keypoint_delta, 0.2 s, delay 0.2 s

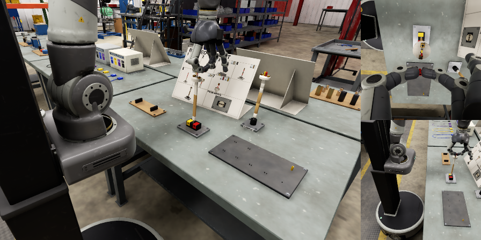R 92 232 777, 0 100 0, 70 0 71, 2, tips 0 -15 157, 30 100 174, 0 10 160, -30 100 174. Camera 504, 1 50 87, 100 -2 0

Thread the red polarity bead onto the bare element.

R490502511502500504496500497t500503499i500500500m500495498r500500500
